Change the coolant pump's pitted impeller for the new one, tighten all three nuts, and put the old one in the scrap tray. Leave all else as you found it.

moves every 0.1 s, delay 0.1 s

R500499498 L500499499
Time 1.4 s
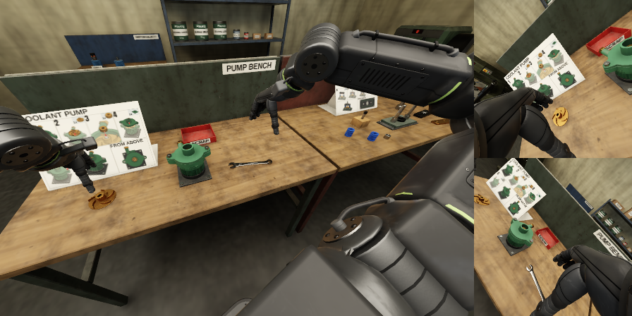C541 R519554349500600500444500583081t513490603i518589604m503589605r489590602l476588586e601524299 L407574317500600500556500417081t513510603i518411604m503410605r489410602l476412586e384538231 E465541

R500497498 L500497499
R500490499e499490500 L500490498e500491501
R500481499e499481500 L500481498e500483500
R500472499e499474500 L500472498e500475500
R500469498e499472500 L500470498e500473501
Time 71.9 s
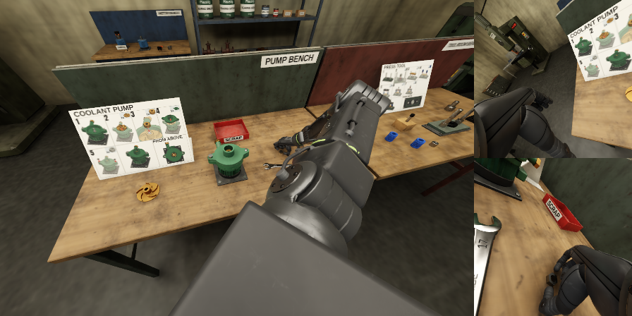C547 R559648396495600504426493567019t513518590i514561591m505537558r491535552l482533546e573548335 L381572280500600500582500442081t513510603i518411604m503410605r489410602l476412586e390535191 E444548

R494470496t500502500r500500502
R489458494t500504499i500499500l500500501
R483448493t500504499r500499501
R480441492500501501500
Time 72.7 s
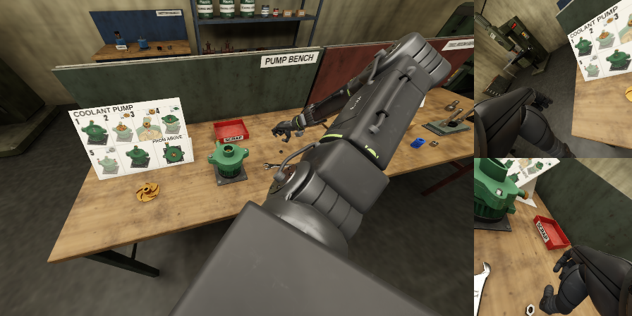C547 R550620392495600505428493569014t514520590i514558592m505536562r491534555l482533550e576524326 L381571280500600500582500442081t513510603i518411604m503410605r489410602l476412586e390535191 E444548

R451467478500501501500
R444480474
R441490473
R441496474
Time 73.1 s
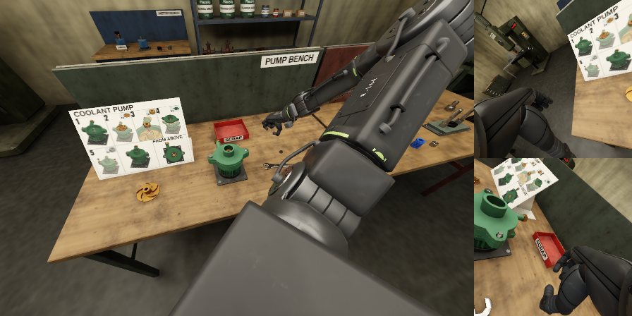C547 R532607385496600506429493570014t514521590i514558592m505536562r492533556l482533550e572511321 L381572280500600500582500442081t513510603i518411604m503410605r489410602l476412586e390535191 E444548

R440499475
R440500474500501501500
R439499473e490510516
R439500472e487512520
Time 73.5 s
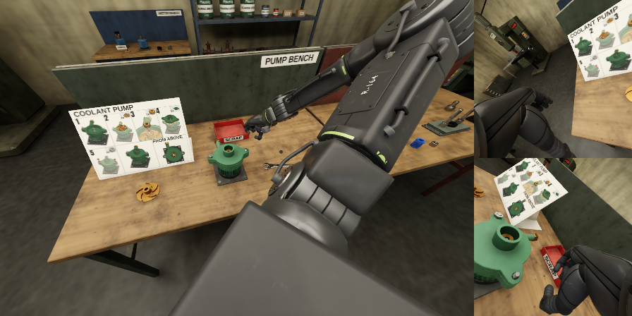C547 R514607378496600505429493570014t514521590i514558592m505536562r492533556l482533550e571512323 L381571280500600500582500442081t513510603i518411604m503410605r489410602l476412586e390535191 E444548

R439499472e485516523
R440500471500501501500
R441500471
R445503473
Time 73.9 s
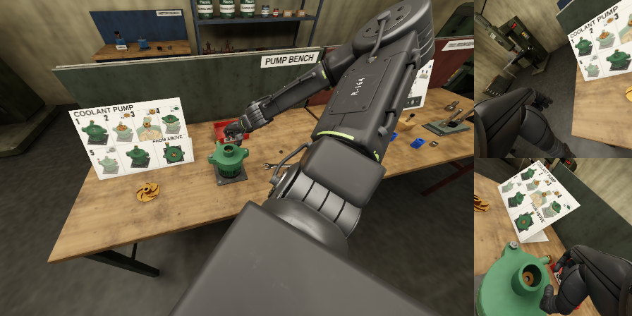C547 R491607368496600505430493571014t514521590i514558592m505536562r492533556l482533550e565520333 L381572280500600500582500442081t513510603i518411604m503410605r489410602l476412586e390535191 E444548

R450508476
R463513482e492562523
R479516489500501501500e498554514
R492514495e501536506
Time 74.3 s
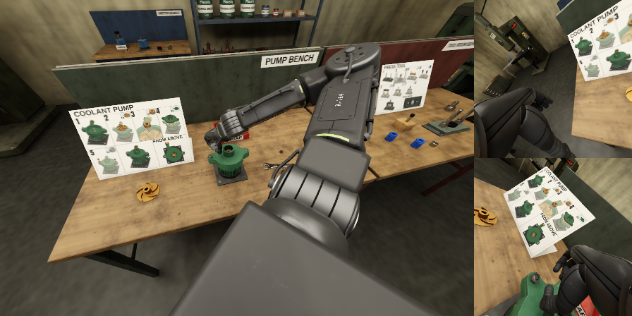C547 R476610361496600505430493571014t514521590i514558592m505536562r492533556l482533550e563534340 L381572280500600500582500442081t513510603i518411604m503410605r489410602l476412586e390535191 E444548

Re502520502
hold
hold
hold
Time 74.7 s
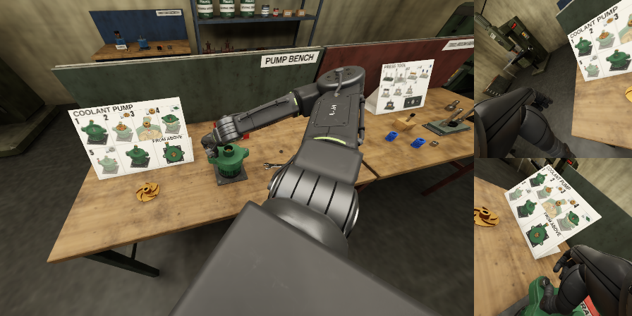C547 R474613360495600505431493572014t514521590i514558592m505536562r492533556l482533550e563543341 L381571280500600500582500442081t513510603i518411604m503410605r489410602l476412586e390535191 E444548

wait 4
R501498498
hold
hold
hold
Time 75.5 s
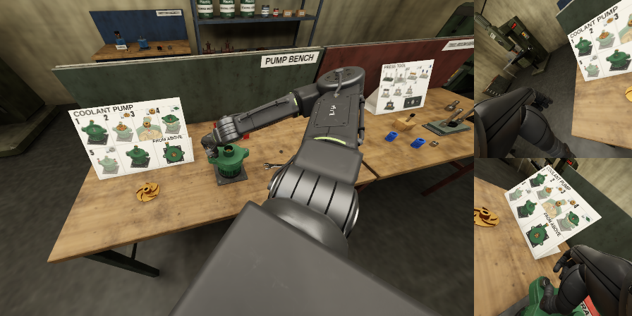C547 R474613360495600505431493572014t514521590i514558592m505536562r492533556l482533550e563542341 L381571280500600500582500442081t513510603i518411604m503410605r489410602l476412586e390535191 E444548

R502501499499500501500
R502503499498500502500
R502506499497500503500
R502509499496500504500
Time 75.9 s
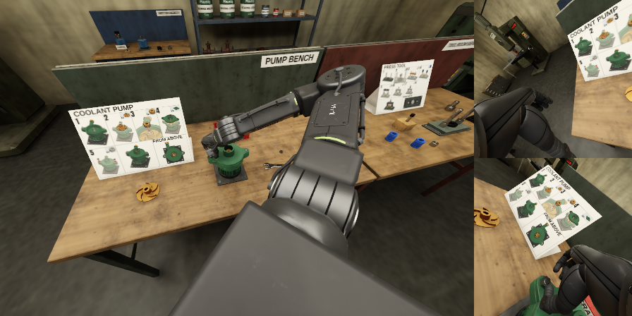C547 R474614360493600503431493572014t514521590i514558592m505536562r492533556l482533550e563542341 L381571280500600500582500442081t513510603i518411604m503410605r489410602l476412586e390535191 E444548

R502510499
R502510499498500502500t500502500i500497500
R501507499499499501500t501504500i501495500
hold
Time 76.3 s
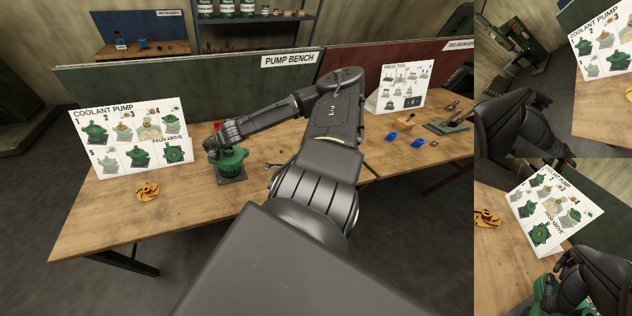C547 R474617360490600500431493572013t514521590i514557592m505536562r492533556l482533550e563542341 L381571280500600500582500442081t513510603i518411604m503410605r489410602l476412586e390535191 E444548

R500500499500498500500t500503500i500495500
R501499498500498500500t500502500i500495500
Rt500502500i501495500
Rt500503500i500500499
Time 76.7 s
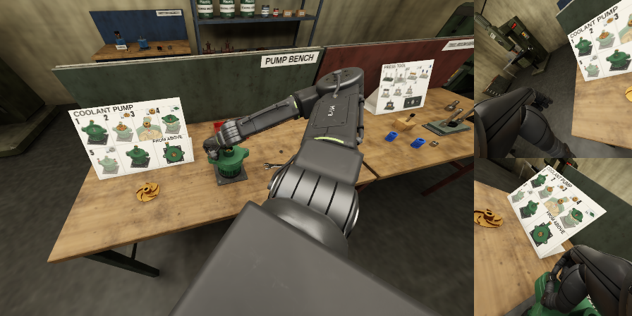C547 R474618360490600500429493571007t515525590i515552592m505536562r492533556l482533550e563543341 L381571280500600500582500442081t513510603i518411604m503410605r489410602l476412586e390535191 E444548

Rt500500499i501497498
Rt500504498i501493497m500500498r500501498l500500499
Rt501507496i502489495m500500497r500500497l500500498
Rt501508497l501500498
R500499498501489499500t501509496i502489494m500500497r500500498l501500498
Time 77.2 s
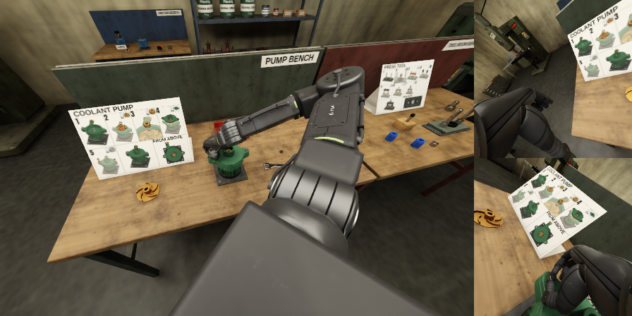C547 R474618360490600500429493570006t515526590i515551592m505537560r492534554l482533548e563542341 L381571280500600500582500442081t513510603i518411604m503410605r489410602l476412586e390535191 E444548

R500500498503470498500m500500497r500500498l501501498e486469502
R500500499505452497500r500500498
R499499499507443498500m500500497r500500498l500500498
R498499498507439499500
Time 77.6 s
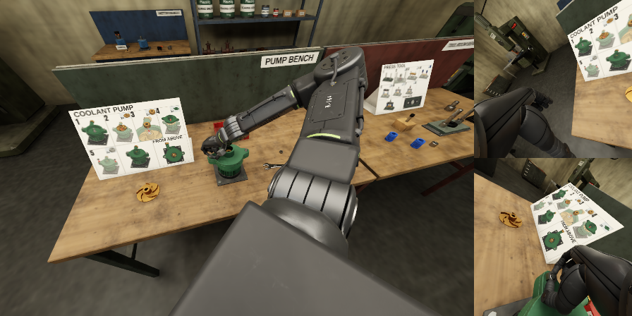C547 R474619360493600500409494541005t516527589i515552592m505537557r492534551l482534546e559534342 L381572280500600500582500442081t513510603i518411604m503410605r489410602l476412586e390535191 E444548

R498499497507438501500t500508497m500500498r500500498l500500498e420457502
R499499497506437501500m500500498r500500498
R500499497506437502500
R500499496506437502500
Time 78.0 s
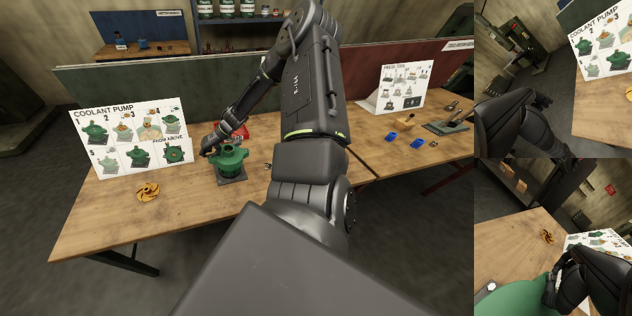C547 R473618360490599504408492462006t515525590i515551592m505537554r492533549l482534544e531516343 L381572280500600500582500442081t513510603i518411604m503410605r489410602l476412586e390535191 E444548

R500499496505437503500t500510496m500501499r500501499l500501499e468517508
R501500496504437504500e474523509
R501500497503438505500e477527510
R501500497503449505500
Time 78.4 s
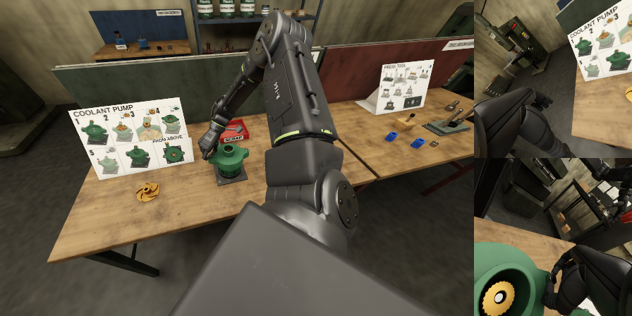C548 R473618359484599499458493410007t515525591i515550591m505538553r492534548l482535543e522522345 L381571280500600500582500442081t513510603i518411604m503410605r489410602l476412586e390535191 E444548

R501499497502467503500
Ri501491495r500501499
Re504509504
Rt501509496i502492496e511511505
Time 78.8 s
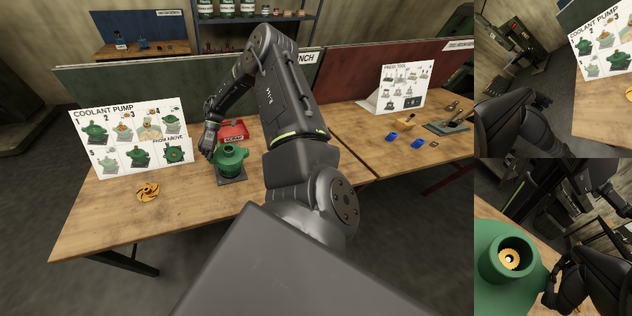C548 R473618359482598496485493401007t515525591i515550591m505538553r492535547l482535543e519525346 L381572280500600500582500442081t513510603i518411604m503410605r489410602l476412586e391535191 E444548

Rt500504499i501497499
R500499498500501500500t500499500i500501500r500499501
R500499498500502500500
R500500498500504500500t500498500i499502500
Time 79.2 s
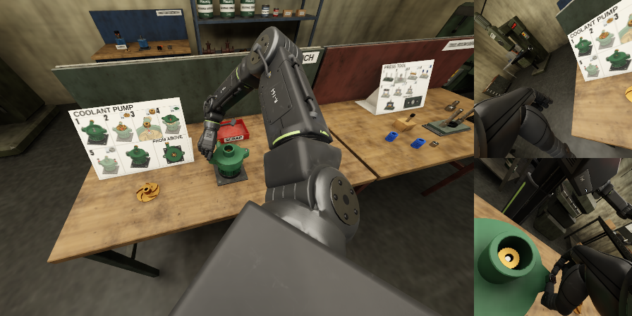C547 R473618359482598496485493401008t514524591i515551592m505538553r492535548l482535543e522527347 L381571280500600500582500442081t513510603i518411604m503410605r489410602l476412586e390535191 E444548

R501500499499519498500t500497500i500503500
R501499500499539496500t499495500i499505500
R501499500498556495500t499495500i499506500m500499504r500500503l500499503
R501499500496564495500t500496500m500500505
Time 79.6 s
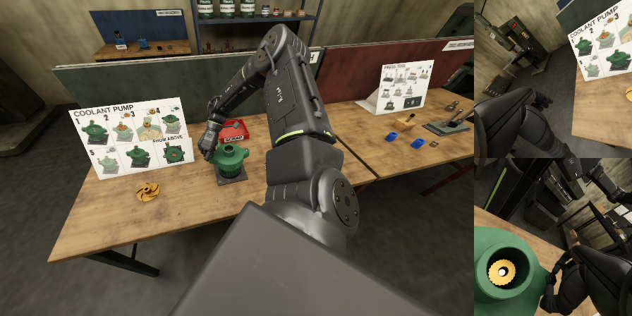C547 R473618359484599500459493409013t514520590i515555592m505538553r492534548l482535543e526526347 L381572280500600500582500442081t513510603i518411604m503410605r489410602l476412586e391535191 E444548

R501499500494566496500m500500505r499501504l501498503
R502499500494567496500m500500505r500500504l501498503
R502499500493567497500t500501500m500500504r500500504
R503499500493567499500m500500503r500499503
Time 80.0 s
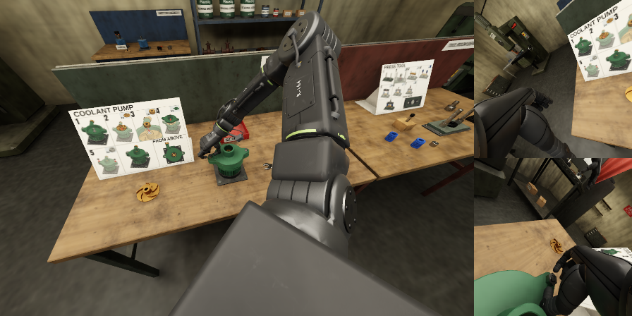C547 R473618360491600503407493464017t514518590i514558592m505537560r492534553l482532548e538521344 L381571280500600500582500442081t513510603i518411604m503410605r489410602l476412586e390535191 E444548

R503499500493567501500m500500502l500500501
R503500499493567502500t500501500r500500501
R504500498493566503500t500502500e540547501
R503500496493566504500l500501501e532560503
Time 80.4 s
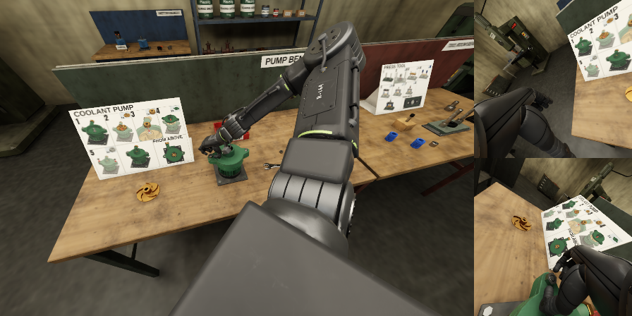C547 R473618361492600501409492541016t513519590i514558592m505537562r492534555l482532549e552524342 L381571280500600500582500442081t513510603i518411604m503410605r489410602l476412586e390535191 E444548

R503500497495565505500t501501501e508550508
R504499498497564505500e481525513
R504499498498563506500e451493516
R502500497500564507500t501499501e422468515
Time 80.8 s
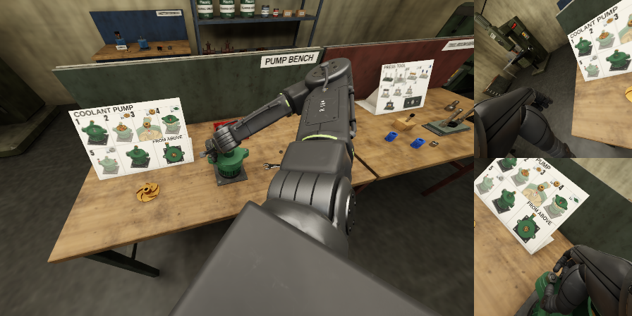C547 R474618360488599501463494593013t514522590i514558592m505537562r492534556l482533550e556540344 L381572280500600500582500442081t513510603i518411604m503410605r489410602l476412586e390535191 E444548

R499500496501551506500e421463509
Re444472503
R501500498501513502500t501498501e470483499
R502499499t501499501i500499500
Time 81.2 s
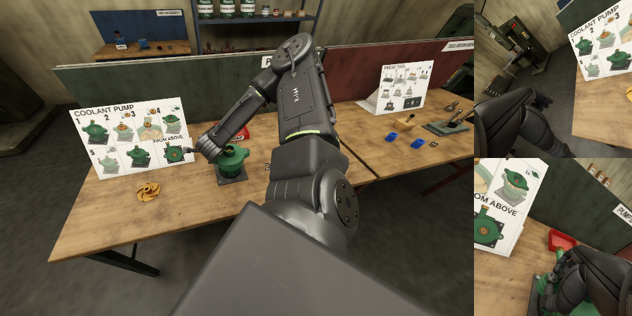C547 R475618360484598509515493599013t514522590i514558592m505537562r492534556l482533550e536530348 L381572280500600500582500442081t513510603i518411604m503410605r489410602l476412586e391535191 E444548

Rt500504500i501495500e488492498
hold
R500499500500499500500t499500500i500495500
R501500500500498500500i500495500
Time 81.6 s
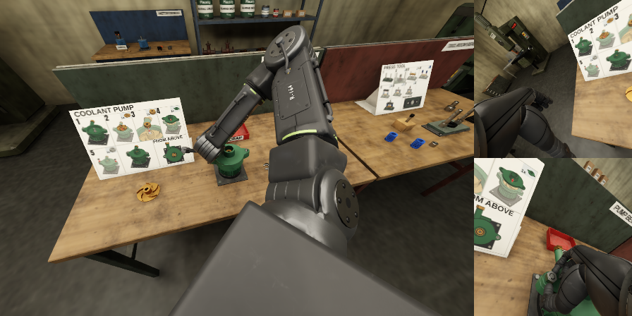C547 R475618360484598510517493598011t515523591i515554592m505537562r492534556l482533550e531527348 L381572280500600500582500442081t513510603i518411604m503410605r489410602l476412586e391535191 E444548

Rt500501499i500498499
Rt500505498i501496498m500500498r500500498l500500499
Rt500506498i501496497m500500497l500500498
Rt500506498i501494497r500500497
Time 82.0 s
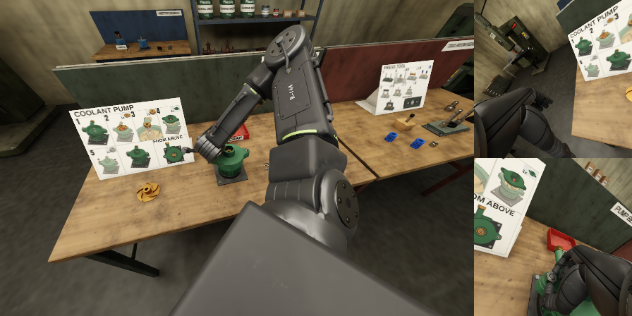C547 R475618360484598509516493598008t515524590i515553592m505537561r492534555l482533549e531526347 L381572280500600500582500442081t513510603i518411604m503410605r489410602l476412586e391535191 E444548

Rt500505498i501493497m500500497l500500498
Rr500500498l500500498
R500499499501495500500t500506498m500500497r500500498
R500499499501476498500t500503500i500496499r500500498l501501498
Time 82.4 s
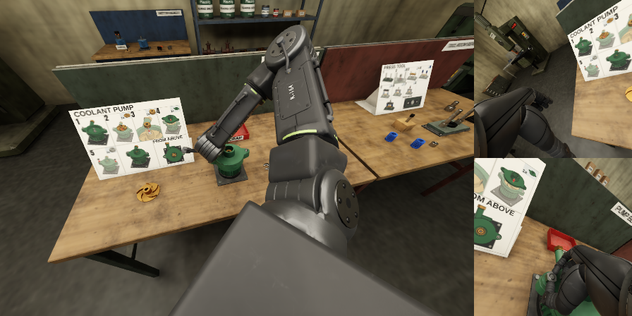C547 R475618360484598509515493599006t515526589i515552591m505537558r492534552l482533546e532526347 L381572280500600500582500442081t513510603i518411604m503410605r489410602l476412586e391535191 E444548

R499498500501455495500m500500497r500500498e534495493
R499499501501441494500i501496498r500500498l500501498e538489489
R499499500503435493500t501504498i501495497m500500498r500500498
R499499500504434494500t501506497i501494497m500501498
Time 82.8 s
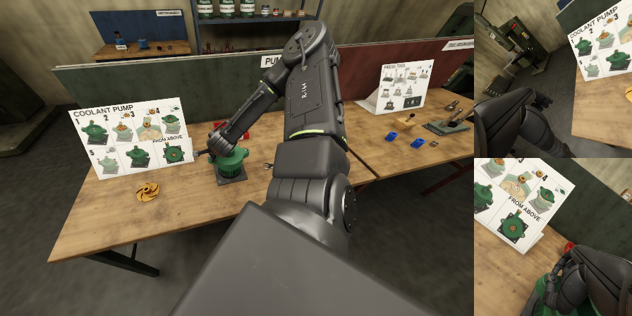C547 R474618360486599502466493594006t514525590i515551591m505537555r492534550l482534544e540524345 L381571280500600500582500442081t513510603i518411604m503410605r489410602l476412586e390535191 E444548

R498499499505434494500t501507497i501493497r499501499l500501499
R498499499506434495500t501508497
R498498498507434497500t501509496i501492496r500501499
R499498497507434498500r500501499
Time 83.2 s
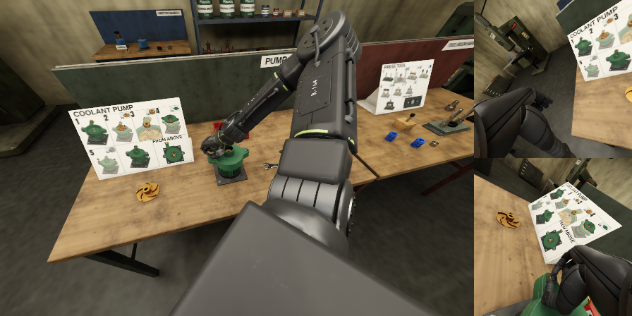C547 R473618360493600501406493533006t514525590i515550591m505538553r491535548l482535543e547521342 L381571280500600500582500442081t513510603i518411604m503410605r489410602l476412586e390535191 E444548

R499498497507434500500e503521508
R499499497507434501500t501511495i501491496r500501499
R500499497507434502500
R500499497507434503500
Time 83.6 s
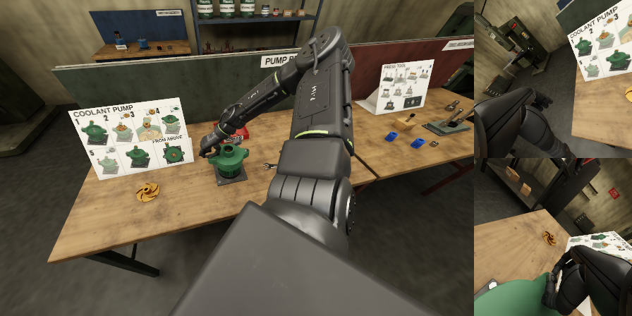C548 R472618360491600503407493465006t514525590i515550591m505538553r492535547l482535543e548527344 L381572280500600500582500442081t513510603i518411604m503410605r489410602l476412586e390535191 E444548

R501498497505434505500
R501498497504434506500
R501498496502439506500
R500498496501457505500
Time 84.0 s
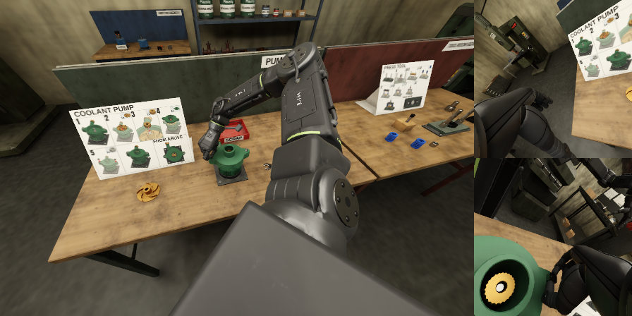C547 R473618359484599499466494406006t515526590i515551592m505538553r492536547l482535543e536534349 L381572280500600500582500442081t513510603i518411604m503410605r489410602l476412586e391535191 E444548

Rt500507496i501493497e476500502
Rt500502499i500498499
Rt500499500i500501500
R501499498500501500500t500499500i500502500
